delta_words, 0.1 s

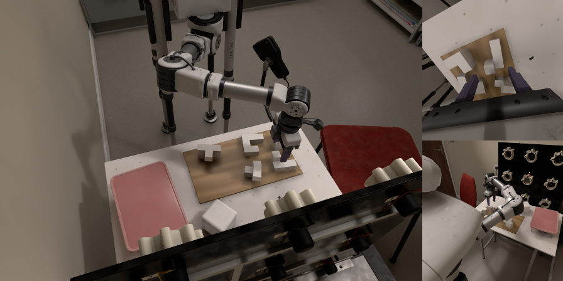R 232 800 567, -1 100 1, 16 1 -99, 66. Base. Camera 902, 1 80 60, 100 -1 0

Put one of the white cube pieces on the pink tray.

R down 8 tipaway 0 B500500500
